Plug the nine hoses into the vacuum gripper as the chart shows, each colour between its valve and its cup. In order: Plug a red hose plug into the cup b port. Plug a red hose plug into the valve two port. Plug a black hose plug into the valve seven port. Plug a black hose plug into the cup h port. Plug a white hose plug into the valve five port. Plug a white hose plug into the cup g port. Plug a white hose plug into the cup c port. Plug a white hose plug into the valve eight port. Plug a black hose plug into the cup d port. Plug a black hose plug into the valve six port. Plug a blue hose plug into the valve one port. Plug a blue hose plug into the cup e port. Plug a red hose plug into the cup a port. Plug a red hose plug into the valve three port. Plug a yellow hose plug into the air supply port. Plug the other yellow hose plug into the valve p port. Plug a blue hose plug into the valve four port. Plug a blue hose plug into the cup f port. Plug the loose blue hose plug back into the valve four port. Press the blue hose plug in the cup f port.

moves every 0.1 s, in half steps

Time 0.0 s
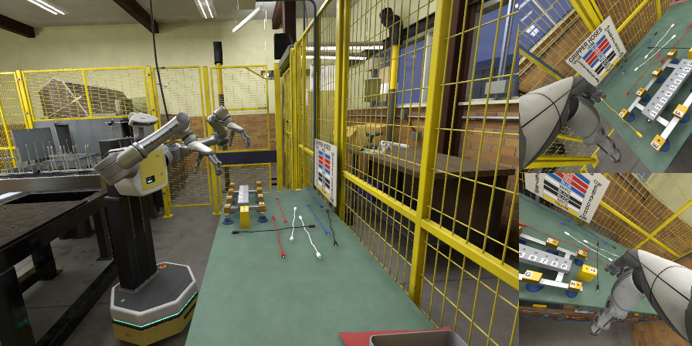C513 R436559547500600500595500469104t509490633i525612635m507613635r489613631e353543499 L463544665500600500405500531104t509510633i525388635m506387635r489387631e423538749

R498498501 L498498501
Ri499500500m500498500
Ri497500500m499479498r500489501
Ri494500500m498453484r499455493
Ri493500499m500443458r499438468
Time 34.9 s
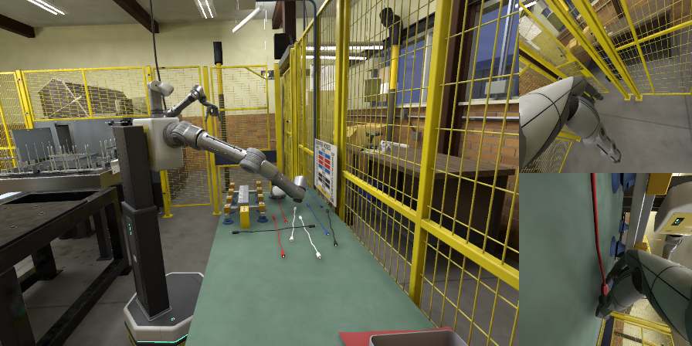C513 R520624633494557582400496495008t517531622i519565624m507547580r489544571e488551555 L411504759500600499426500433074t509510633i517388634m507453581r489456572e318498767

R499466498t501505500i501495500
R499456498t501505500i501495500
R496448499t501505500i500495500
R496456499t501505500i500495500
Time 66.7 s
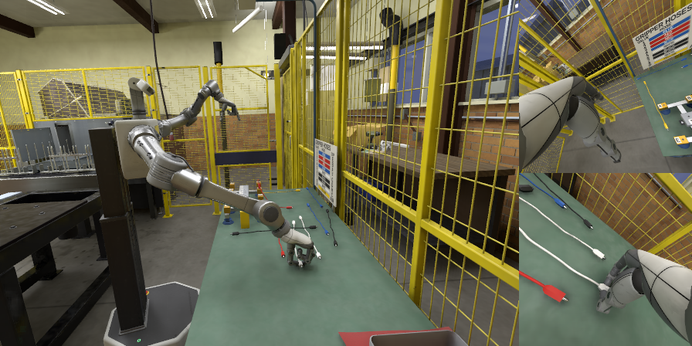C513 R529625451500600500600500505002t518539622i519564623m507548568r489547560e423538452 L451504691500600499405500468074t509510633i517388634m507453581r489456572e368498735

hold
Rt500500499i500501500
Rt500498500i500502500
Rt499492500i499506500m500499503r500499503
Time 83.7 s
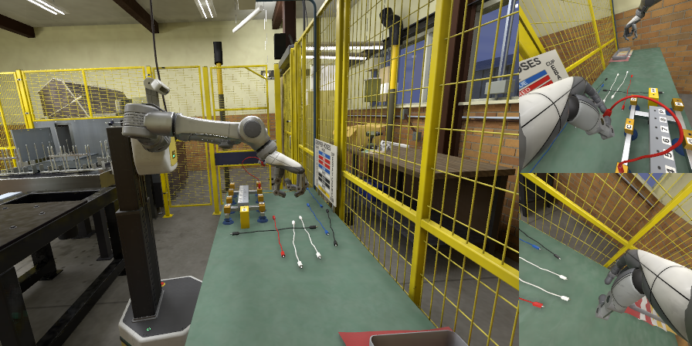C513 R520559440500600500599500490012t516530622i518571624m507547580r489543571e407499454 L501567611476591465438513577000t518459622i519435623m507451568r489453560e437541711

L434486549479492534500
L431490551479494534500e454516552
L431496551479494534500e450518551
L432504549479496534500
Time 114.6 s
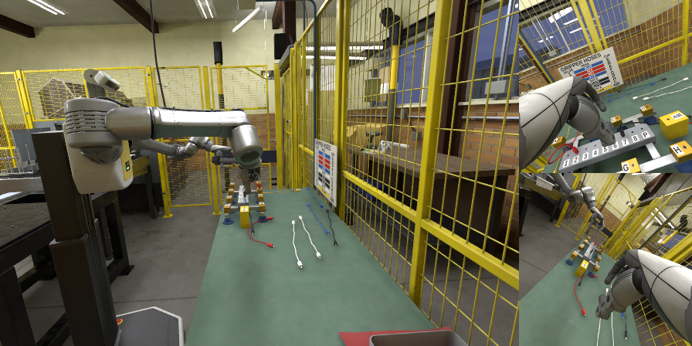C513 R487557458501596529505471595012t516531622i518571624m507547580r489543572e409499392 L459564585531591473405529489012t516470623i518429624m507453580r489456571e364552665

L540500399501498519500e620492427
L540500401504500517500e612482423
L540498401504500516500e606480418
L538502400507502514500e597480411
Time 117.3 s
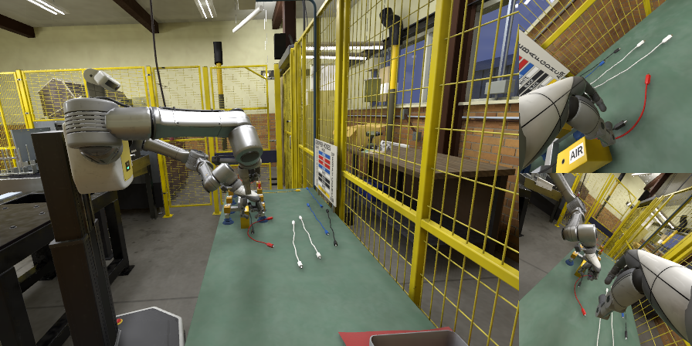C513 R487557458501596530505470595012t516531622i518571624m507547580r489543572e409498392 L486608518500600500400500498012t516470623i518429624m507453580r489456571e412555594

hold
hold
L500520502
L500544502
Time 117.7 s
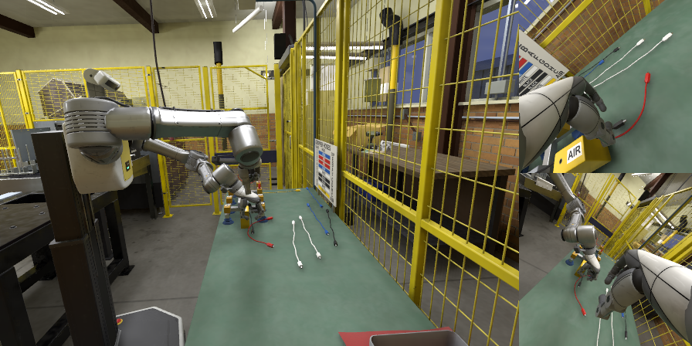C513 R487556458501596530505470595012t516531622i518571624m507547580r489543572e409498392 L486611519500600500400500498012t516470623i518429624m507453580r489456571e411555594

L500558502
L500558500498498500500
L498552501
L496542501
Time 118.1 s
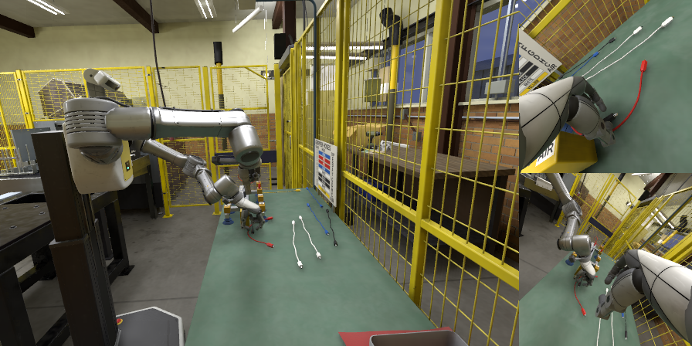C513 R487557458501596530505470595012t516531622i518571624m507547580r489543572e409498392 L486623518500600499400500497012t516470623i518429624m507453580r489456571e409562591

L498528501
L498518501e500502492
L497510503t500499500e501498494
Lt500497500i500504500
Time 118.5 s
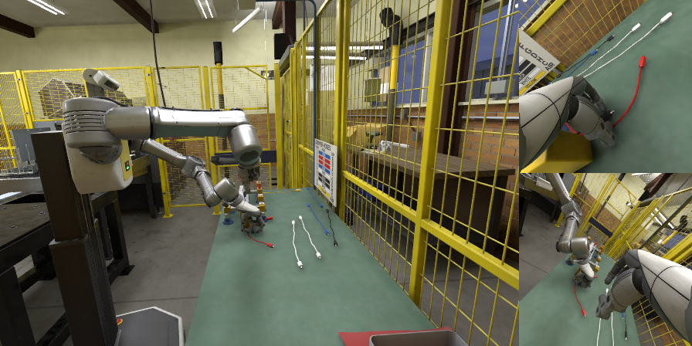C513 R487556458502596530505470595012t516531622i518571624m507547580r489543572e409498392 L486625518500600499400500498012t516470622i518429624m507453580r489456571e408562591

L500510502t501496501i501505500
Lt500501501i501505500
Li501505500
Li500504500
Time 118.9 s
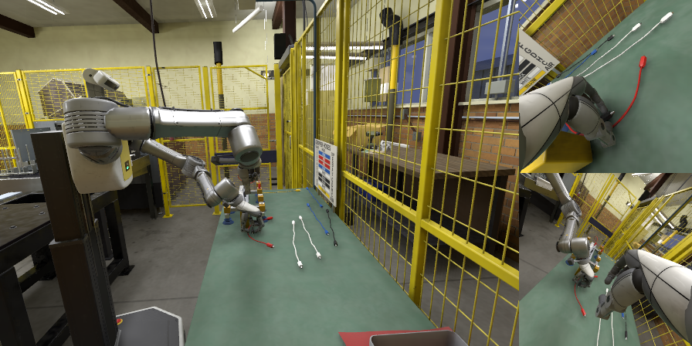C513 R487556458501596530505470595012t516531622i518571624m507547580r489543572e409498392 L486625518500600499400500497010t516471621i519436623m507453580r489456571e408562590

Lt500501501i500504501
Li500504501
Lt500501501i501504501
Li501505500
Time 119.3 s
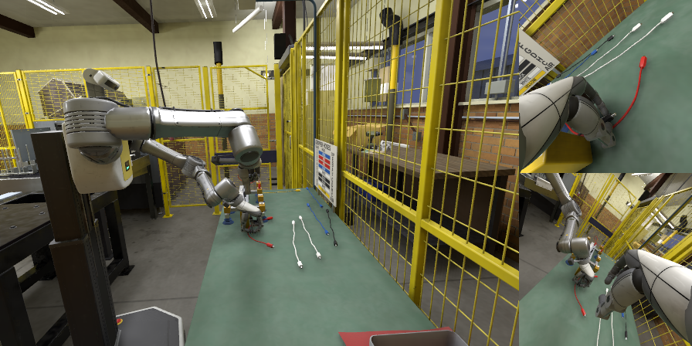C513 R487556458501596530505470595012t516531622i518571624m507547580r489543572e409498392 L486625518500600499400500497008t516471621i520441624m507453580r489456571e408562590

Li500505500
Lt500501501i500504500
Lt500496500i500503498
Lt501487498i502510494m500500497r500500497
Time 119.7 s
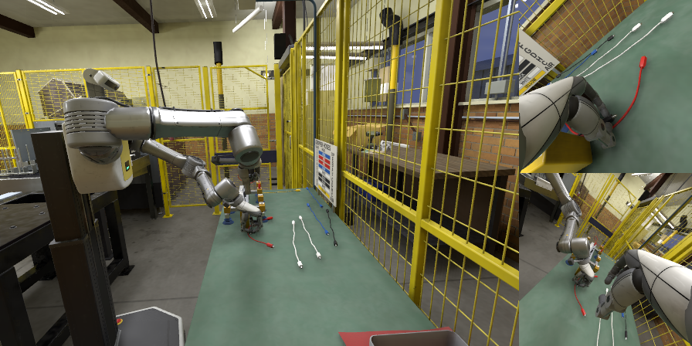C513 R487556458501596530505470595012t516531622i518571624m507547580r489543572e409498392 L486625518500600499400500497006t516471621i520445623m507453580r489456571e408562590

Lt502479495i504517489
Lt502478494i504518488m500500496r500500497
Lt502479494m500500497r500500497
Lt502479494m500500497r500500497
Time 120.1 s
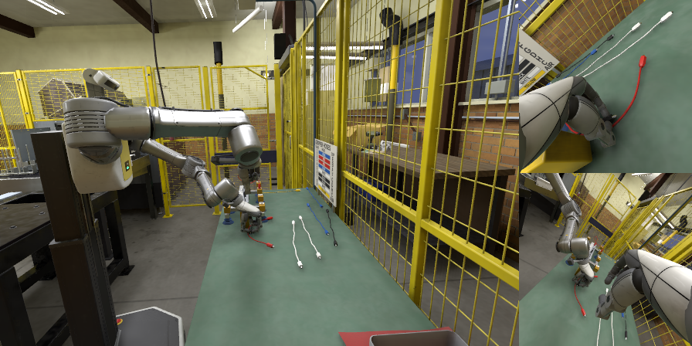C513 R487556458501596530505470595012t516531622i518571624m507547580r489543572e409498392 L486626518500600499400500498004t516470620i520446622m507453575r489456567e408563590

Lt502479495m500500497r500499497
Lt502479495m500500497r500499497
Lt502479495m500500497r500499497
L498502501t502479494m500500497r500499497
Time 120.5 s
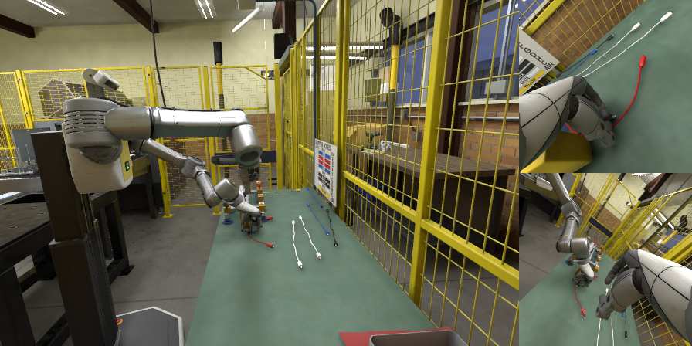C513 R487556458501596530505470595012t516531622i518571624m507547580r489543572e409498392 L486626518499600499400499498004t516470620i520446622m507453571r489455563e408563590

L498496501t502479494m500500497
L498484501t502479494m500499497r500499498
L498472501t502479494
L498458501t502479493i504518488r500499499
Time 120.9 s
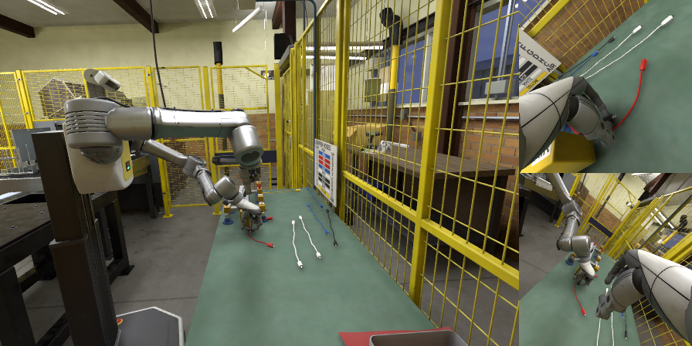C513 R487557458501596530505470595012t516531622i518571624m507547580r489543572e409498392 L486622518500600499400500497004t517469621i520446622m507452568r489454560e408562591

L498450501t502479493
L498456501t502479493
Lt502479494
L498494501t502479494
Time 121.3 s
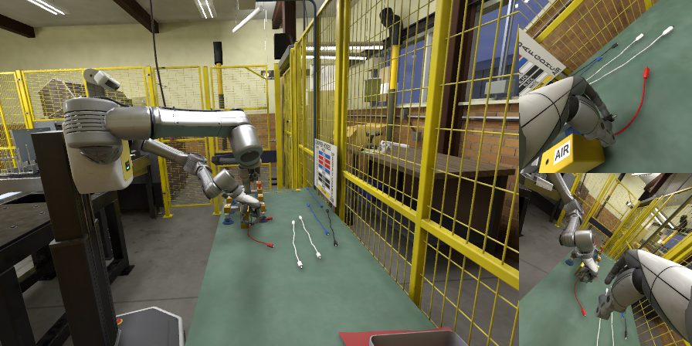C513 R487556458501596530505470595012t516531622i518571624m507547580r489543572e409498392 L486616518500600499400500497004t516469622i520446623m507452568r489453560e410559593

Lt502479493
Lt502479493
L495488503503504497500t502479493
L492474506508508492500t502479493
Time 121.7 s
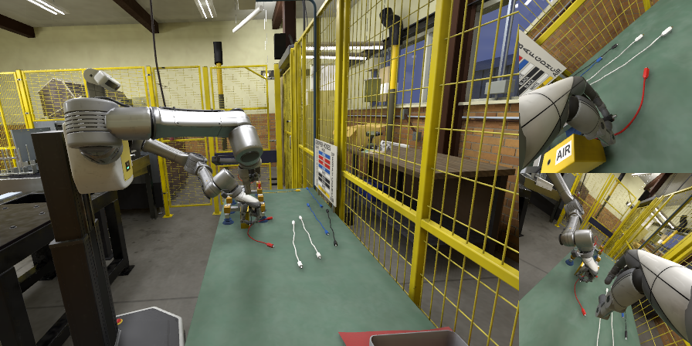C513 R487557458501596530505470595012t516531622i518571624m507547580r489543572e409498392 L486614519502600501400502499004t516469622i520446623m507452568r489453560e410559593

L487458509514514487500t502479493e512474518
L484448513519518482500t502479493e512468524
L484442514521520481500t502479493e512464526
L484438514522520479500t502479493e512462524
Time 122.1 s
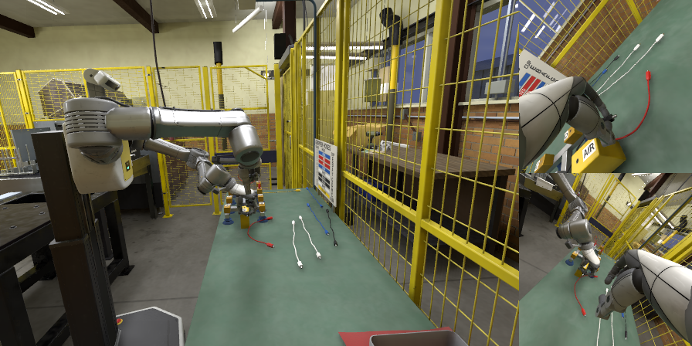C513 R487556458501596530505470595012t516531622i518571624m507547580r489543572e409498392 L484603522516598513402514513004t516469622i520446623m507452568r489453560e412553599

L484438514524520479500t502479493
L482438514523520481500t502479493
L484438514523520481500t502479493
L484440514525520482500t502479493
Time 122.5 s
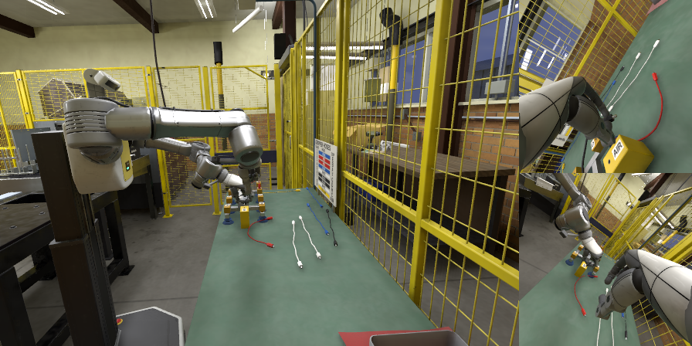C513 R487557458501595530505470595012t516531622i518571624m507547580r489543572e409498392 L481590525533591526408525530004t516469622i520446623m507452568r489453560e414545604

L484440514526520480500t502479493e510452517
L484440514526520480500t502479493e510448517
L482442514525518482500t502479493e508450517
L481444516525518482500t502479493e506454516
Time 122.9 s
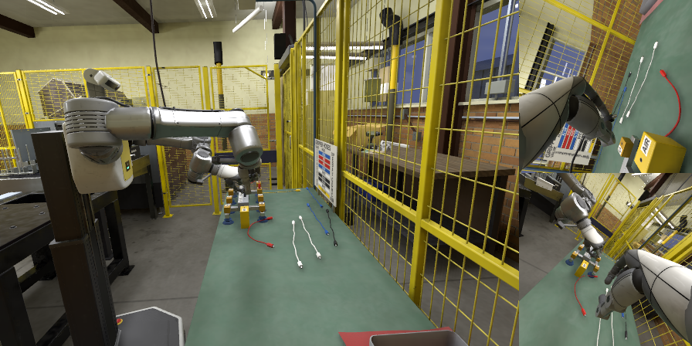C513 R487557458501595530505470595012t516531622i518571624m507547580r489543572e409498392 L479579528548581535416529546004t516469622i520446623m507452568r489453560e416535609

L481446518525518482500t502479493e504454517
L478450521526518480500t502479493e503452519
L476454523526518480500t502479493
L473458524528516480500t502479493
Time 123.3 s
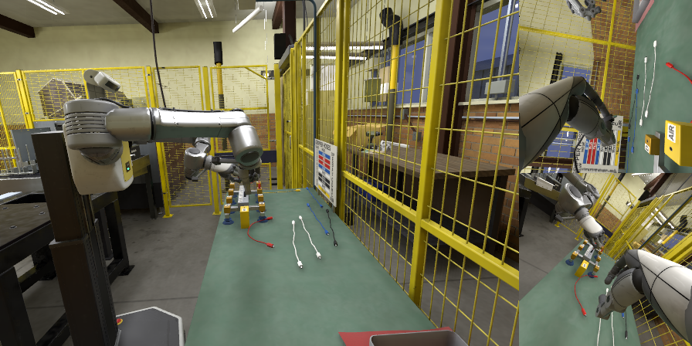C513 R487557458501596530505470595012t516531622i518571624m507547580r489543572e409499392 L475567533565563542430530564004t516469622i520446623m507452568r489453560e416525614

L469462525528516480500t502479493
L464472526528516480500t502479493
L461478531526516480500t502479493
L456484534526514480500t502479493e492470523
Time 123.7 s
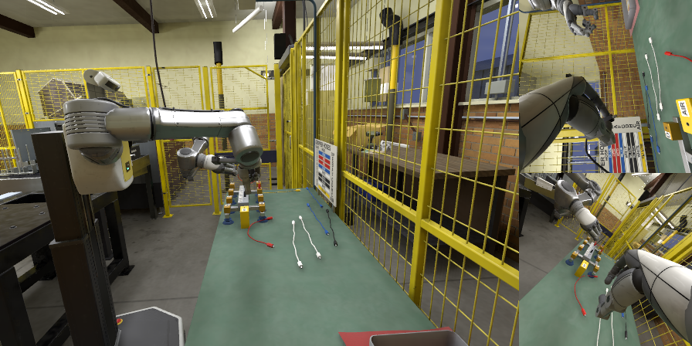C513 R487556458501595530505470595012t516531622i518571624m507547580r489543572e409499392 L470561537577546544441527576004t516469622i520446623m507452568r489453560e415518619

L452494535526514480500t502479493
L451504537528514480500t502479493
L454524536528514480500t502479493
L458542535526514478500t502479493
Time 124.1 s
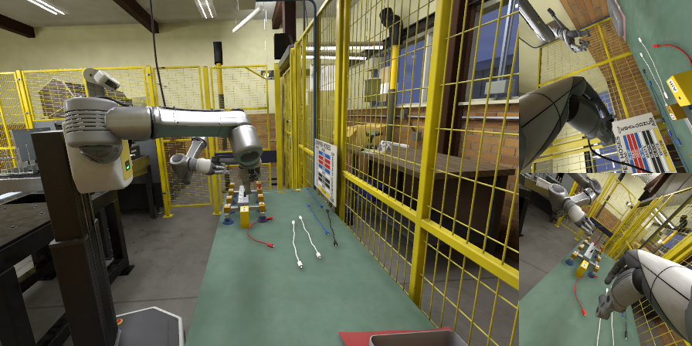C513 R487557458501595530505470595012t516531622i518571624m507547580r489543572e409498392 L460562545588523541455518588004t516469622i520446623m507452568r489453560e413515624

L468568529524512479500t502479493e498538501
L480592520521508483500t502479493e503554488
L493604513516506486500t502479493e501572480
L497604505513506491500t502479493e487594495
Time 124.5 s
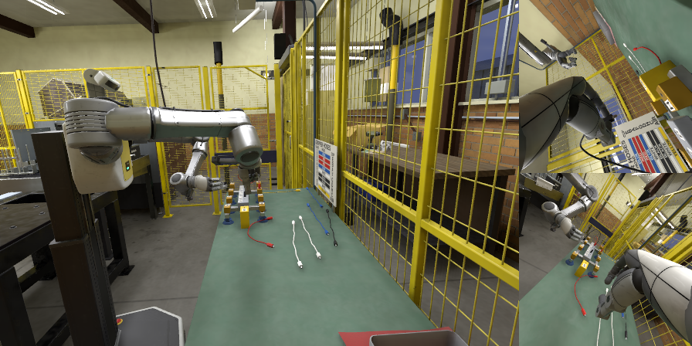C513 R487556458501596530505470595012t516531622i518571624m507547580r489543572e409498392 L457581549593506537463510592004t516469622i520446623m507452568r489453560e413526623

L497592505508504494500t502479493
L495574505505502497500t502479493
L497548503t502479493
Lt502479493
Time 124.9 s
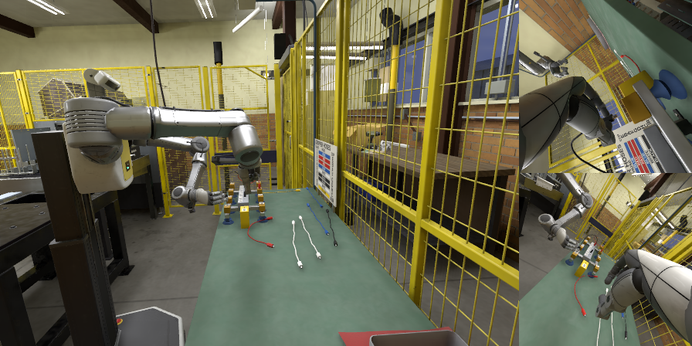C513 R487556459501596530505470595012t516531622i518571624m507547580r489543572e409498392 L457594549593503536464508593004t517469622i520446623m507452568r489453560e410540623

Lt502479493
L498498501t502479493
Lt502479493
L496504499498500500500t502479493
L497512497494500500500t502479493
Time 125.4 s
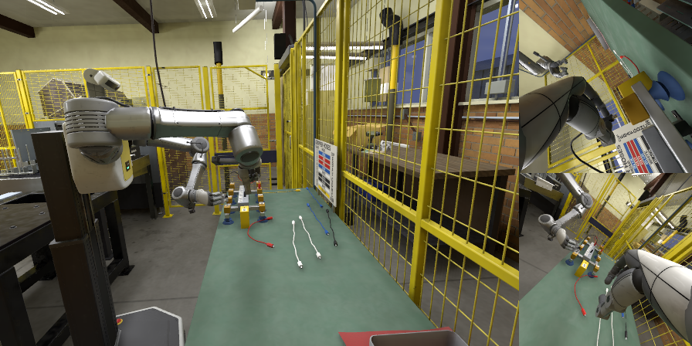C513 R487557458501596530505470595012t516531622i518571624m507547580r489543572e409498392 L457595549593503536464508593004t517469622i520446623m507452568r489453560e409541622

L497518495493500502500t502479493
L499516498496500501500t502479493e500510492
L498512500t502479492i504518488
L498510501t502479492
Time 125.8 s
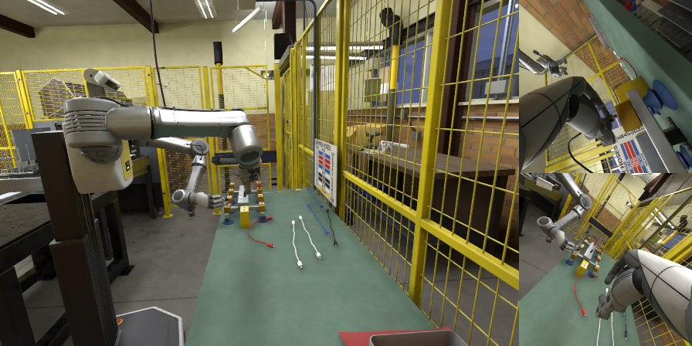C513 R487556458501596530505470595012t516531622i518571624m507547580r489543572e409498392 L457598548593505536464511593004t517469622i520446623m507452568r489453560e409544621

L498510501t502479493
L498508501t502479493
L498506501t502479493
Lt502479493
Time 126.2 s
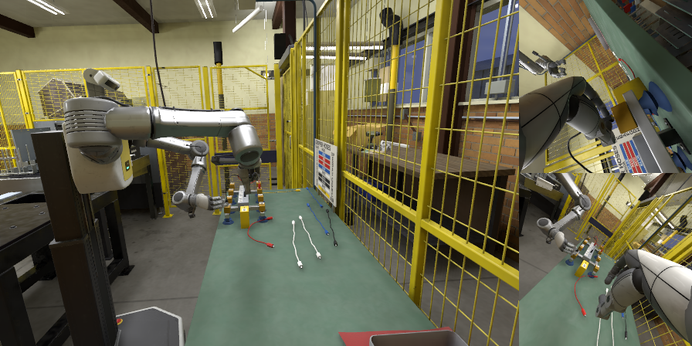C513 R487556458501596530505470595012t516531622i518571624m507547580r489543572e409498392 L457600548593505536464511593004t517469622i520446623m507452568r489453560e409545621

Lt502479493
Lt502479493
Lt502479493
Lt502479493
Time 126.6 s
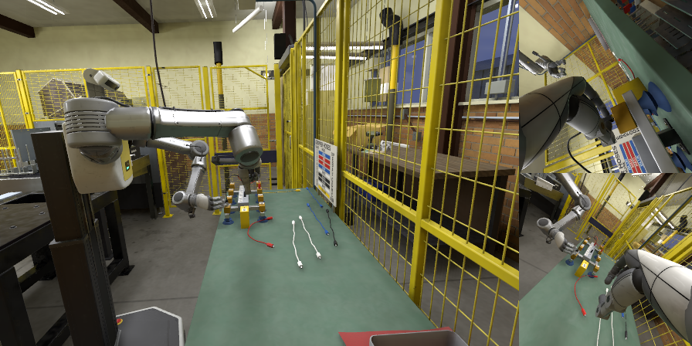C513 R487557458501596530505470595012t516531622i518571624m507547580r489543572e409498392 L457600548593505535464511593004t517469622i520446623m507452568r489453560e409545621

L498502500t502479493
L498506500t502479493e495512503
L498508501t502479492e490520508
L498512501t502479492e487524509
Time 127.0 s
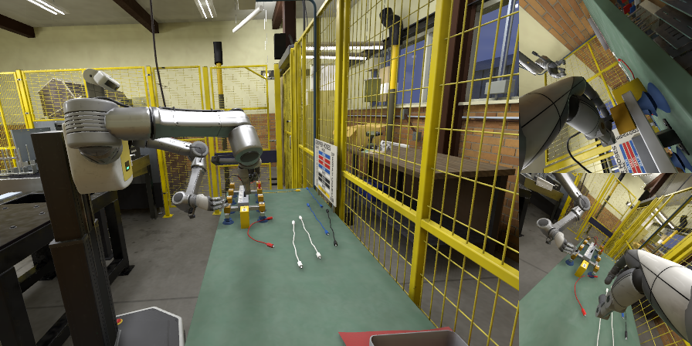C513 R487556458501596530505470595012t516531622i518571624m507547580r489543572e409499392 L457601548593505536464511593004t517469621i520446623m507452568r489453560e408547622

L500514502t502479492e488522505
L500514502t502479493
L498510501t502479493
Lt502479493
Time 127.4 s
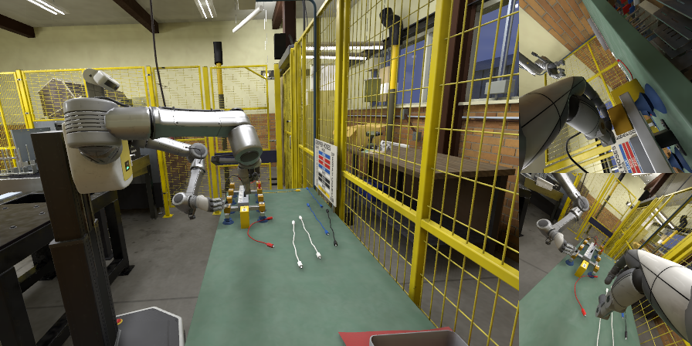C513 R487556458501596530505470595012t516531622i518571624m507547580r489543572e409499392 L457602548593505536464511593004t516469622i520446623m507452568r489453560e406549623

Lt502479493
Lt502479493
Lt502479492
L498506500t501489497i502509495
L498502500t500500501i500501500
L498500501t500501500i499500500
L500500502i499499500
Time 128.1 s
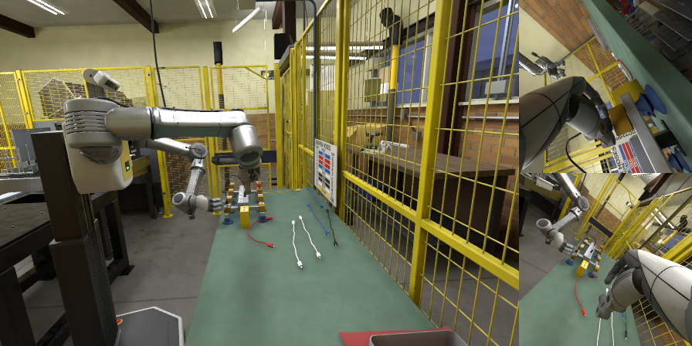C513 R487557458501596530505470595012t516531622i518571624m507547580r489543572e409499392 L456602548593505535464511593006t516471622i521445623m507452568r489453560e406549623

L492496500t500500499
L477492494i500499500
L468488490t499504500i499495500m500500501r500500501
L468488490t499508500i498488500m500501506r500502505
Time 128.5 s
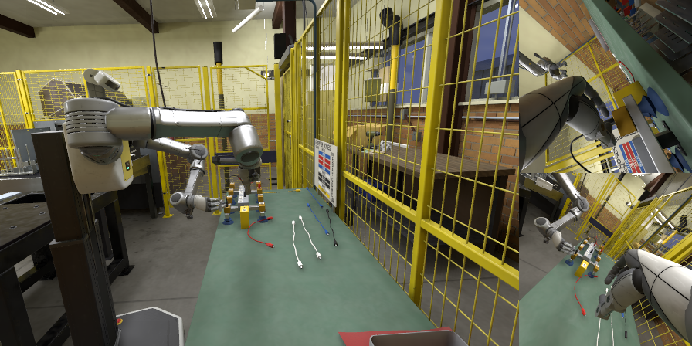C513 R487556458501596530505470595012t516531622i518571624m507547580r489543572e409498392 L453601547593505535464511593009t516473622i520443623m507452568r489453560e406551623

L471490491t498510502i498482500m500502508r500501506e502504492
L473490493t498511506i498482500m499501508r500501506e504500491
L473490491t497512509i498485501m499500506r500501505
L473492491t498510509i499488504r500502504e494516499
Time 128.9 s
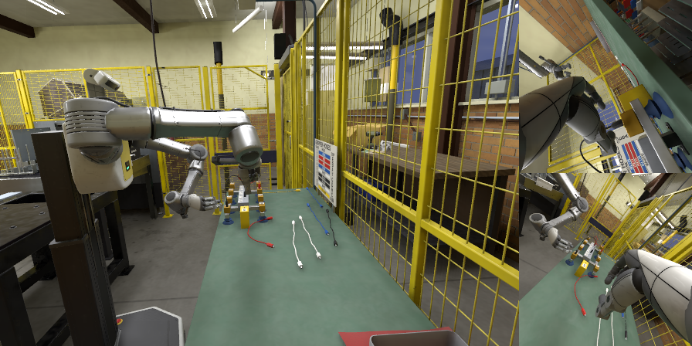C513 R487557458501596530505470595012t516531622i518571624m507547580r489543572e409498392 L448599545593505535464511593033t513487628i517421624m507453578r489455568e406551622

L468490490t497512505i499489507m500500502r500501503e484530506
L462488488t498509502i500489509e482532506
L456478485t499509500i500494506m500500501e488524499
L453464484t499503500i500497503e485526502
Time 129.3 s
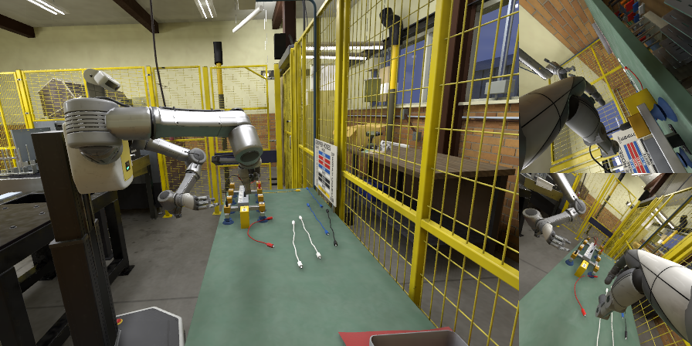C513 R487556458501596530505470595012t516531622i518571624m507547580r489543572e409498392 L441596542593506536464511593054t510500633i516407634m507453580r489456571e403557622

L456442485t500498500e486520507
L469418490t501496500e502492509
L484400496t501496500e517464504
L494392500e523450506
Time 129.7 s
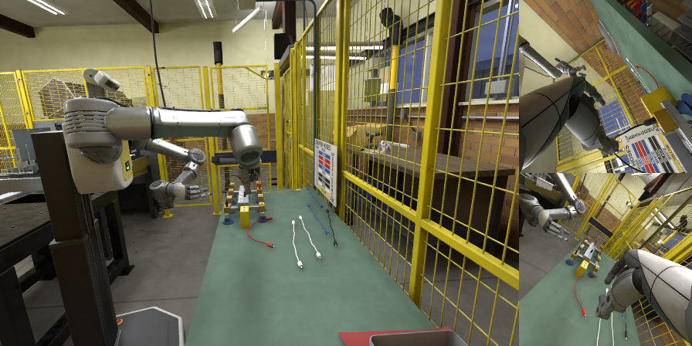C513 R487556458501595530505470595012t516531622i518571624m507547580r489543572e409498392 L434581539593506535464511593051t511497633i516406634m507453580r489456571e403556624

L498396501t500496500i500504496e522448504
L496402501t501494498i500507493e520452501
L496428501t502491494i500509490e515466500
L496464501t502490491i500509493e508482500
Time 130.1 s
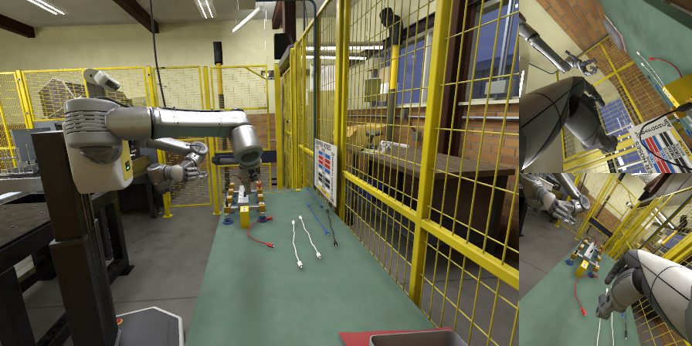C513 R487557458501596530505470595012t516531622i518571624m507547580r489543572e409498392 L434562539593506535464511593039t512489631i516414627m507453580r489456571e407547624

Lt502491491i501509497
Lt502491495i501510500
Lt502492498i501505500
Lt501493500i501505500
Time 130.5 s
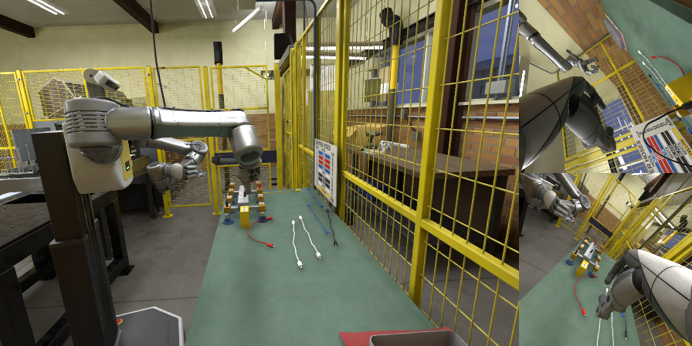C513 R487556458501596530505470595012t516531622i518571624m507547580r489543572e409498392 L434560540593505535464511593024t515479623i517425624m507453580r489456571e407546624

Lt501495500
Lt501495500i500503500
Lt501496500
Lt500497499i500504499 B500495495
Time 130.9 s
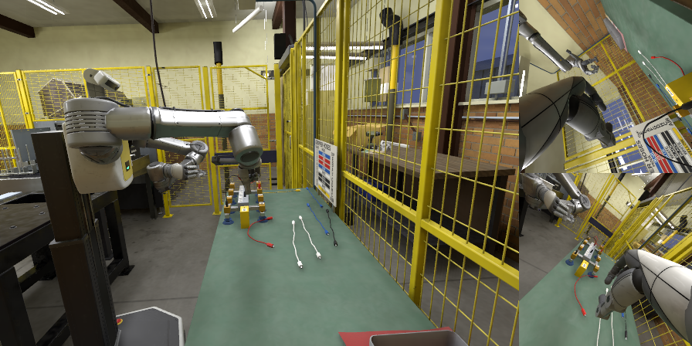C513 R487557458501596530505470595012t516531622i518571624m507547580r489543572e409498392 L434560540593505535464511593015t516472623i518428624m507453580r489456571e407546624

Li500501500 B499486486
Lt500499500 B498474475
Li500499500 B497464466
B496455457
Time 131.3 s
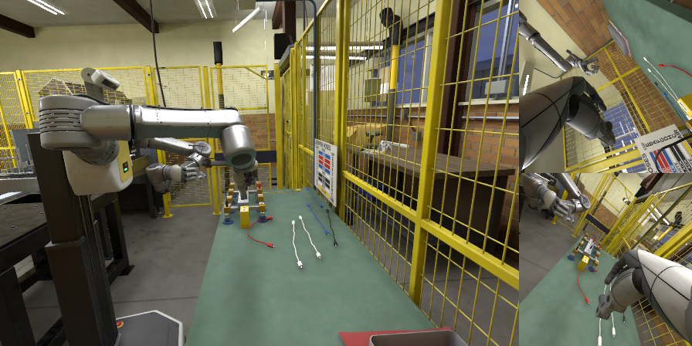C513 R485556440503596529511471595012t516531622i518571624m507547580r489543572e402498377 L437560524596505529470511595012t516470622i518429624m507453580r489456571e416546609

L498498493 B495449450
B494444445
B493442442
B493442442
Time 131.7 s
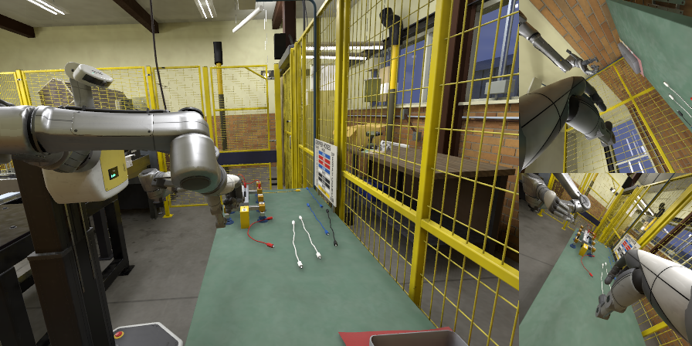C513 R474557392508596529526470592012t516531622i518571624m507547580r489543572e383498344 L440560482599505514485511598012t516469622i518429624m507453580r489456571e432546570

B494444445
B495448450
B496455456
B497464464
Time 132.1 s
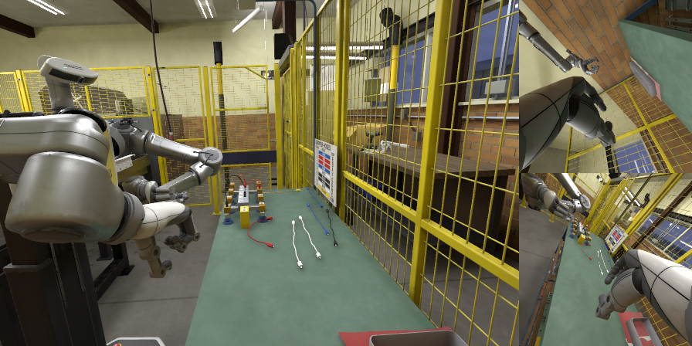C513 R457557349512595527539470587012t516531622i518571624m507547580r489543572e360498315 L437560443600505500500511599012t516469622i518429624m507453580r489456571e442546533

B498474474
B499485485
hold
hold
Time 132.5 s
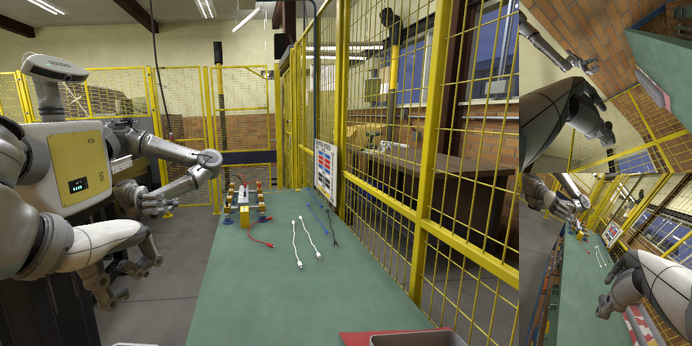C513 R450557335514595527543470585012t516531622i518571624m507547580r489543572e351498306 L434560431600505495505511599012t516469622i518429624m507453580r489456571e444546520

hold
hold
hold
hold
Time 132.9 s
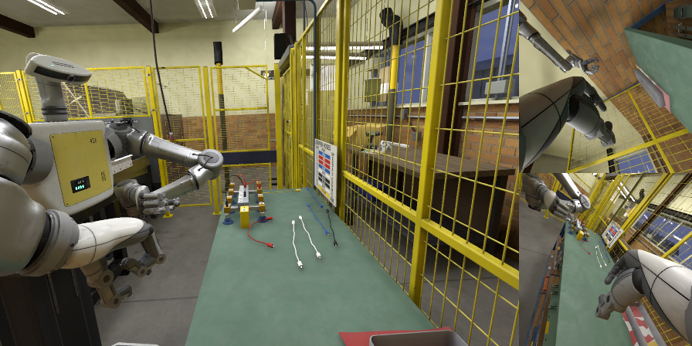C513 R450557336513596526543470585012t516531622i518571624m507547580r489543572e351498307 L435560431600505494505511599012t516469622i518429624m507453580r489456571e444546519

hold
hold
hold
L506502501500498500500
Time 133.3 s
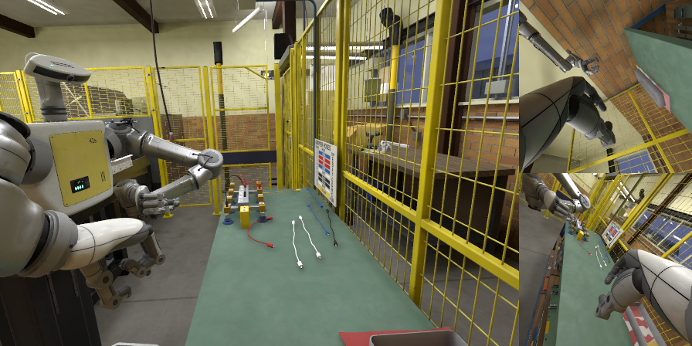C513 R450556336513596526543470585012t516531622i518571624m507547580r489543572e351498307 L435560431600505494505511599012t516469622i518429624m507453580r489456571e444546520

L525508498500492500500
L554518497501484502500
L588530502501476504500
L623540511500466506500
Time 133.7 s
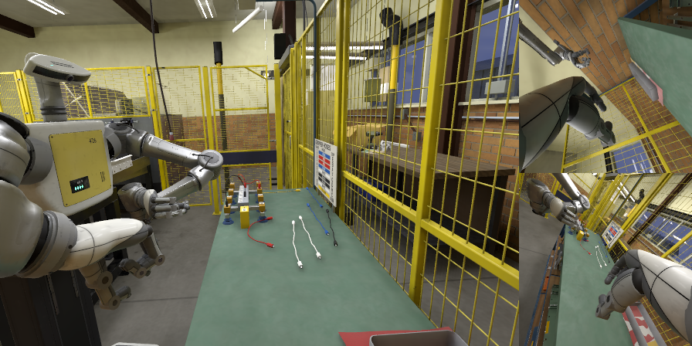C513 R450557335513596526543470585012t516531622i518571624m507547580r489543572e352498307 L446564431600507505494510599012t516469622i518429624m507453580r489456571e444548522

L656548527499458510500
L683554553498448514500
L703558585495442519500
L708562621490436522500
